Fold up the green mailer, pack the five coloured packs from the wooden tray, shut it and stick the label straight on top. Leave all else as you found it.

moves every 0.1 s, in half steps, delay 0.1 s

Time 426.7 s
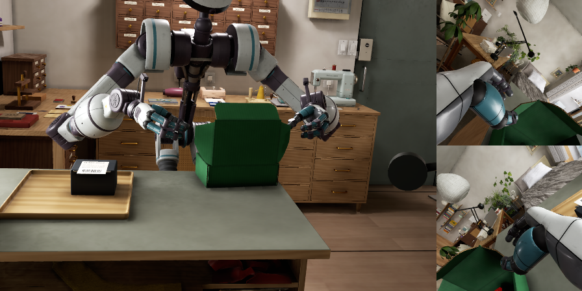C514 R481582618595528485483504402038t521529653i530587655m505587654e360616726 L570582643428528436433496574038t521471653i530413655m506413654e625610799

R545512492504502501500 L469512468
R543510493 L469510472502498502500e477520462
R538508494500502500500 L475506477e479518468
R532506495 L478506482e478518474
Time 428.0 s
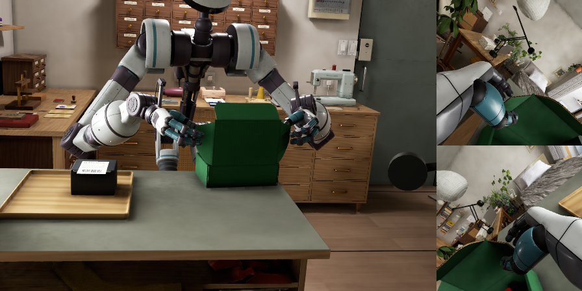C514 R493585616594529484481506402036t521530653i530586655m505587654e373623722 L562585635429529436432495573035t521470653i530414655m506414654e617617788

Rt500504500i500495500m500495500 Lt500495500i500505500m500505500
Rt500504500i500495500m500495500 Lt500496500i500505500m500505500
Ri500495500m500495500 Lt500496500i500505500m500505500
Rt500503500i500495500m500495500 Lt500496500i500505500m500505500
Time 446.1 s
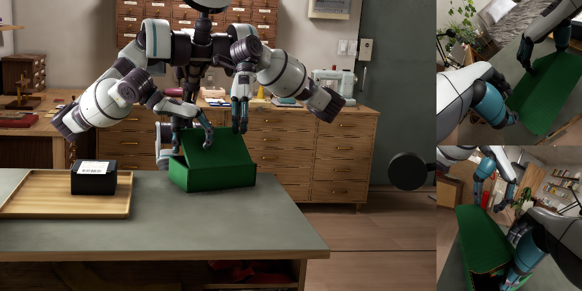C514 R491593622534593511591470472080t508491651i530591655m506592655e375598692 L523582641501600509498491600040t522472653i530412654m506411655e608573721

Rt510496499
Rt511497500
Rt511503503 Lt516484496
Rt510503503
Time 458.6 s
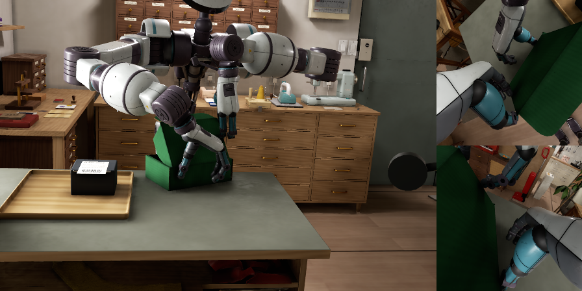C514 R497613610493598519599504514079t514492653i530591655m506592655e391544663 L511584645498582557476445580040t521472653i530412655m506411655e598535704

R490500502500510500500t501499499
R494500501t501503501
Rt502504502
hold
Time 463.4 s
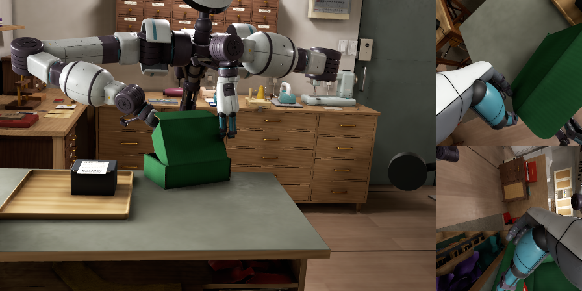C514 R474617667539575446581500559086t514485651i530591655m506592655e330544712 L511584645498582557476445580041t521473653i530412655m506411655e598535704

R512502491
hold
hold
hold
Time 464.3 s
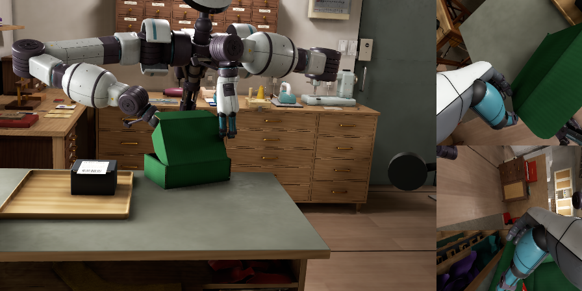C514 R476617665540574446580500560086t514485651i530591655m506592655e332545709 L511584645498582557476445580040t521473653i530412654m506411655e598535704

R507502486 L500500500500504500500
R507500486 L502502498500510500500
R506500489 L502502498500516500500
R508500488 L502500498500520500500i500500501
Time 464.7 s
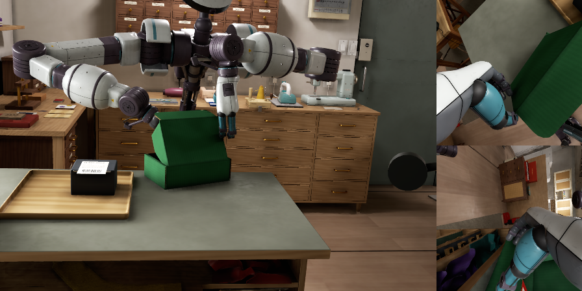C514 R478617662540574446580500560086t514485651i530591655m506592654e333546707 L511584645501582557480445581041t521473653i530411654m506411655e598535704

R507500486 L500498500500522500500
R509500486 L496498501500522502500i500502500
R509500486 L495496503500518502500
R511500485 L495492503502514500500
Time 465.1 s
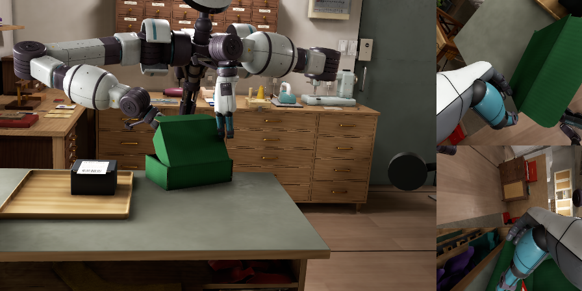C514 R479617660540574446580500560086t514485651i530591655m506591654e335546705 L511584645509583556493445583041t521473653i530411655m506411655e597535703

R511500485 L493490506502508500500i500502500
R509500486 L491490508
R507500486e510496488 L490492510
R508502488 L492490512i501502500
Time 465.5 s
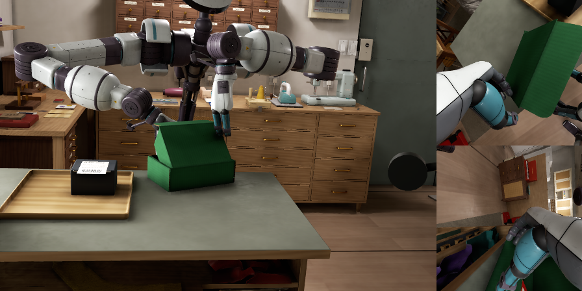C514 R481617657540574446580500560086t514485651i530591655m506591654e337547703 L510582646512582556496444583041t521473653i529412655m506411655e596534703

R506502490 L492492510
R505502493 L495494507
hold
hold
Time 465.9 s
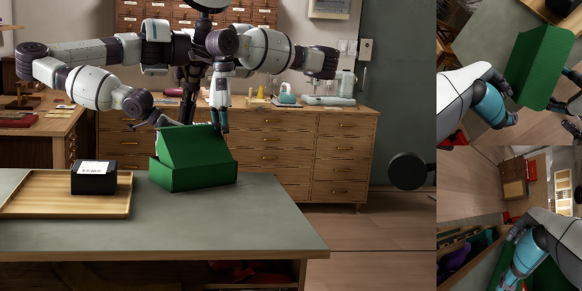C514 R482617656540574446580500560086t514485651i530591655m506591654e338547702 L509580648512582556496444583040t521473653i530413655m506411655e596533703

R500500498 L500500500
Li500500499
hold
L498500498
L495502497498500500500
L490502494498498500500e495494497
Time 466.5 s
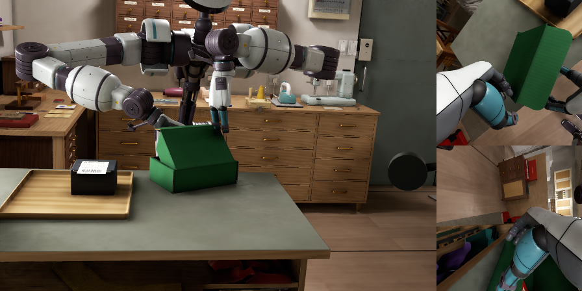C514 R482617655540574446580500560086t514485651i530591655m506592654e338547702 L508580647512582556496444583040t521473653i530413654m506411655e596533703

L486502491498496502500i499499501
L481500486498496502500
L476502483498496502500
L471504482498494502500i500499500
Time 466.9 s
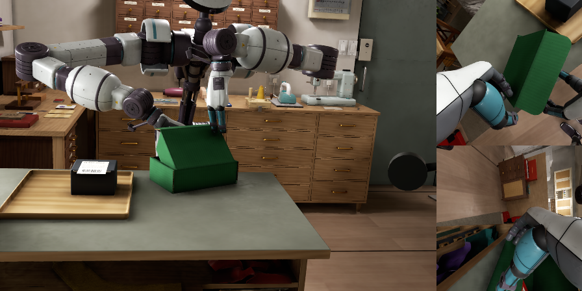C514 R482617655540574446580500560086t514485651i530591655m506592654e338547702 L505580645510583555495445584040t521473653i529412655m506411655e593533701

L470504482497494505500
L470504482497494505500i501499500
L471502482497494505500
L474502483498494502500
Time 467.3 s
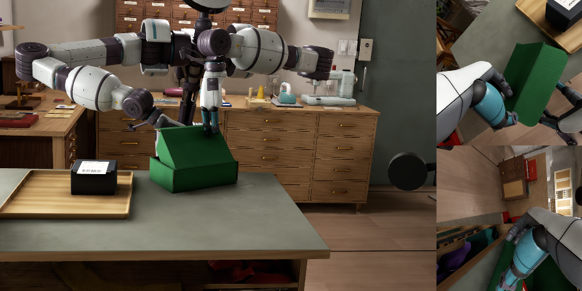C514 R482617655540574446580500560086t514485651i530591655m506592654e338547702 L499581641505584554493447584040t521473653i529412654m506411655e588534698

L477502487498496502500
L484504491498496502500
L489502494
L493502497
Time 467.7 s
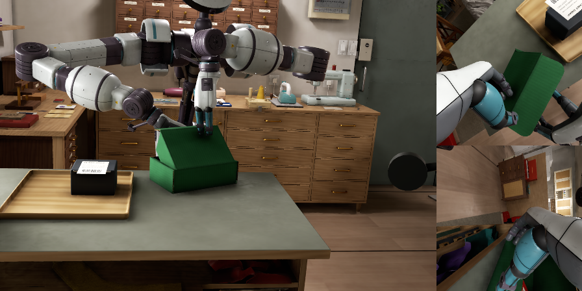C514 R482617655540574446580500560086t514485651i530591655m506592655e338547702 L495581639502585553491447584040t521473653i530412654m506411655e585535697

hold
hold
hold
R505500495500498500500 L502500498498500500500t500503500i501495500m500497499e505492503
R508500490 L503500497496500501500t500507500i501490500m500493499
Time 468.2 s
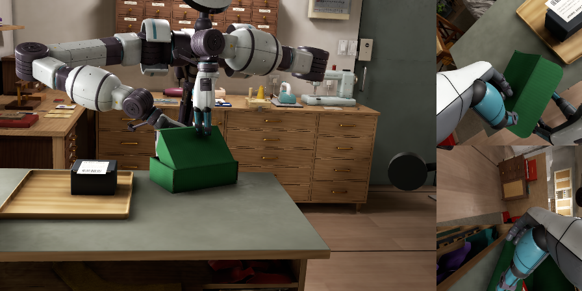C514 R482617655540574446580500560086t514485651i530591655m506592654e338547701 L494581638502585553491448585041t521473653i530412654m506411655e585534697

R514500487502504500500 L505498497494502499500i501489500m500493500
R518502488502508502500 L507500496492502500500i500492500
R524500487500512502500 L507500492490504502500i500495500
R527498484498514500500t499501500 L508502488488504503500i500498500
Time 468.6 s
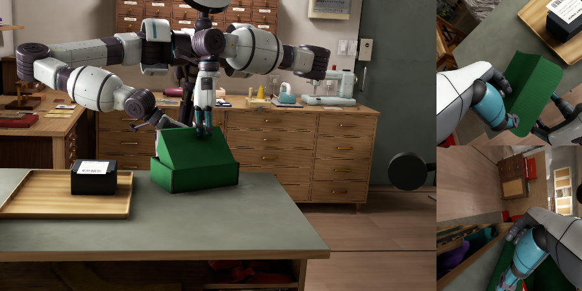C514 R485617653538574445582500558086t515485651i530591655m506592654e341547698 L495581637502587548492452587056t521479653i530401654m506404655e588533698

R527498484500516498500t499502500 L509506486488504503500i500500501
R525498484500516498500t499504501 L509506484488502503500i500502500
R523500483500514500500t499505501 L509506484488502503500i500503500
R524500480500514500500t499505501e522512479 L506506482488504503500i500504500
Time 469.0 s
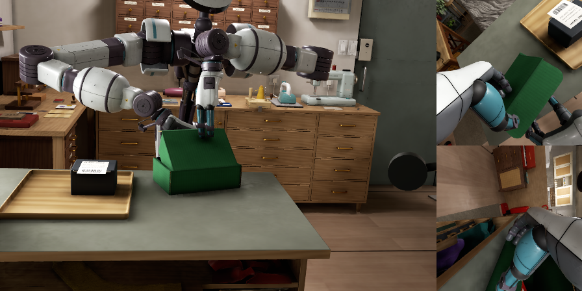C514 R490617650532574441588500548084t514487651i530591655m506592654e345550694 L497582634502591541495460591057t521480653i530400655m506404655e591534700

R524500480500516500500t499505501e524514478 L506506482488504503500
R524502480498516500500t499505501 L508506482489502504500i500504500
R524502480498514500500t499505502 L509506484489502504500
R522500481498514500500t499505502 L506506482489504504500i500503500
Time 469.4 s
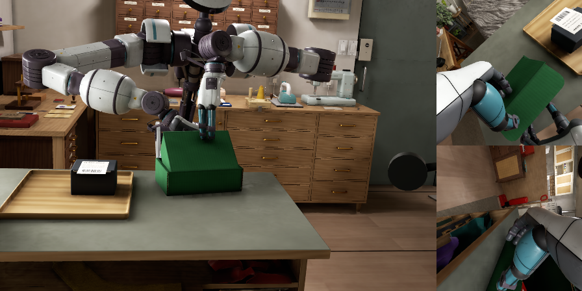C514 R495617645525574438592500538079t515492652i530591655m506592654e350554690 L498583630501595533497467594056t521480653i530403655m506404655e593536701

R521500481500514500500t498505501 L504506483489504504500
R520502479500516498500t497497498 L504506483489504504500
R518502480500514498500t496491496 L503504485491502504500
R515502483498512500500t496492497 L501504487491502504500
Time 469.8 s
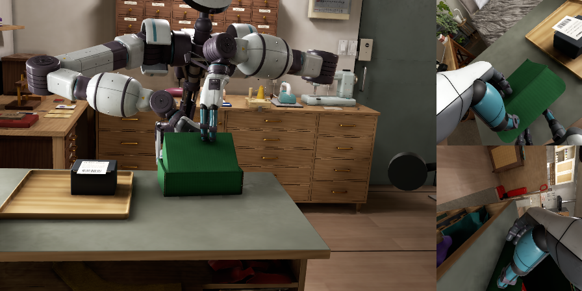C514 R499617641519574436596500528077t514494653i530591655m506592654e354559687 L499584626499597525501475597055t521480653i530405655m506404655e596538703

R511498485498508500500t498500500 L500504490493502504500
R506500490t499505502 L501506494494502501500i500501499e507500505
R503500493500502500500t499505501 L502506500487500499500e514498509
Rt499505501 L499508504477500497500
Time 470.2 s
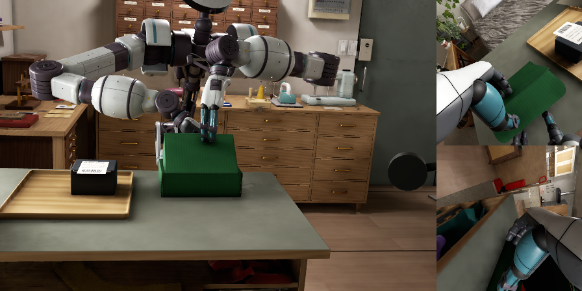C514 R500617639515574434597500523081t513490652i530591655m506592655e356561686 L499584624497598520502481598055t521480653i530405654m506404655e598538704

L499508506473500498500
Rt499505501 L499508506475500497500
Rt499505501 L501506504485500497500i500499500
Rt499505501 L500504500i500499501
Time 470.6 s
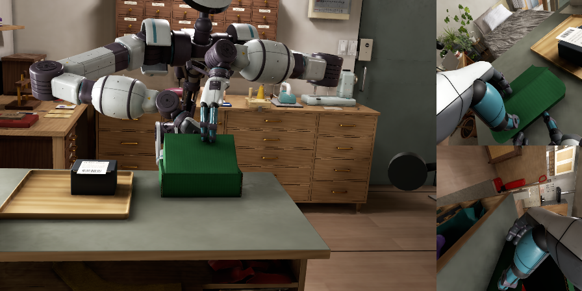C514 R500617639515574434597500522077t513494653i530591655m506592655e357561686 L499586624499600502502498600054t521480653i530405654m506404655e601540706

Rt499504501
hold
Rt499500500 Lt501500500
Rt498495498
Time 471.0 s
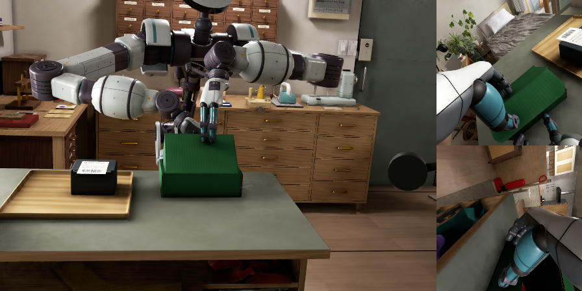C514 R500617639515574434597500522074t513498654i530591655m506592655e357561686 L499586624500600501502499600055t521480653i530404655m506404655e601540706

Rt498490497 L502502500
Rt497488496 L502502498
Rt498492497 Li500500499
Rt499498499
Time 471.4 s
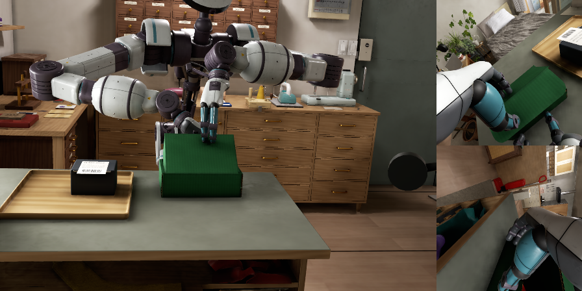C514 R500617639515574434597500523084t511487650i530591655m506592655e357561686 L500586624500600501502499600055t522480653i530404655m506404655e601540706

Rt500505502 L500502500
Rt500505502
R491498506t501505501 Li500500501
R476492520t501504500
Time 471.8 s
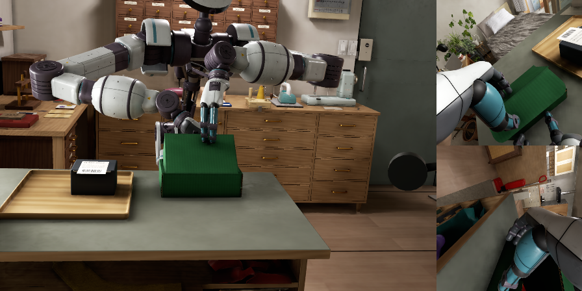C514 R500617639515574434597500523080t511491652i530591655m506592655e356561686 L500586624500600501502499600056t522480653i530404654m506404655e601540706

R450486525502500500500t502497499
R423478523506502501500t502494499
R403472513511502502500t502493499
R394470502513502503500
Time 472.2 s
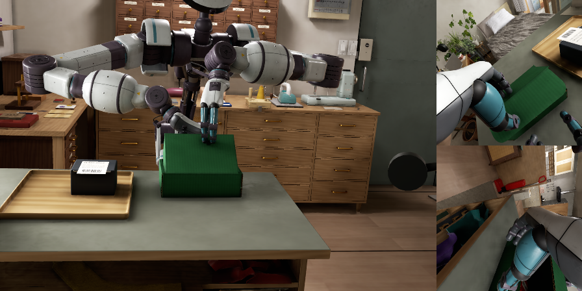C514 R486613644514576437598500522084t513487651i530591655m506592655e344554696 L500586624500600501502499600056t522480653i530404655m506404655e601540706

R390470495515504503500 Lt499499501
R389470495517504503500e434440575
R387468496517504503500 Li500501499
R386466494517504503500
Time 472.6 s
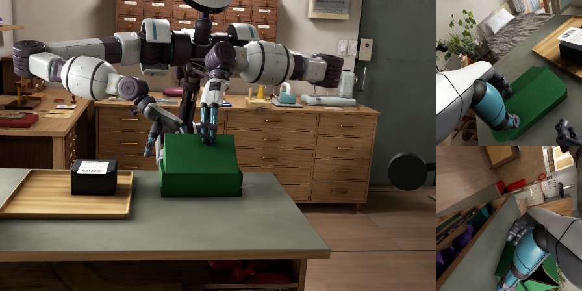C514 R463607643512582445598499519086t514485651i530591655m506592655e330542711 L500586624500600501502499600055t521480654i530404655m506404655e601540706

R390468483519504504500
R399462460521504504500 Lt500500499
R420456433526506505500
R446452409528506504500 Li500500501
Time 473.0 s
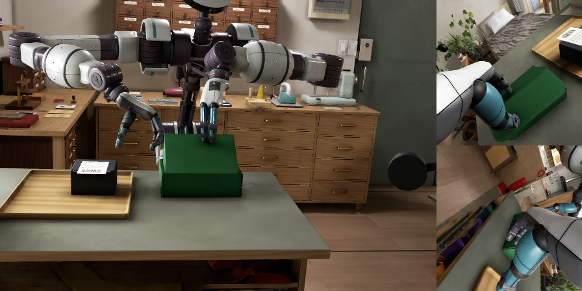C514 R442600637508590456599499516086t514485651i530591655m506592655e324537721 L499586624500600501502499600055t521479653i530405654m506404655e601540706

R471452392530506506500
R485456383528508506500e554498411
R497462382528508506500e568496399
R510464383528508506500e583496392
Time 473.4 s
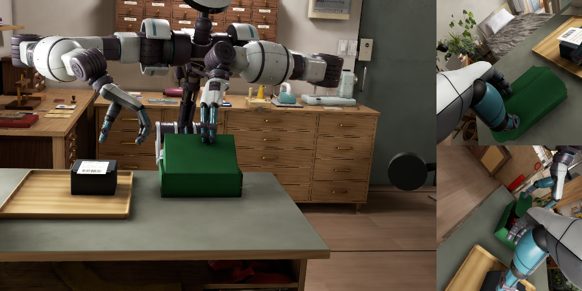C514 R438591616504597475599499512086t514485651i530591655m506592655e335537705 L499586624500600501502499600055t521480653i530405655m506404655e601540706

R529474387528506506500e595496390
R548488389528506506500
R566504396526506507500
R577510402524508507500
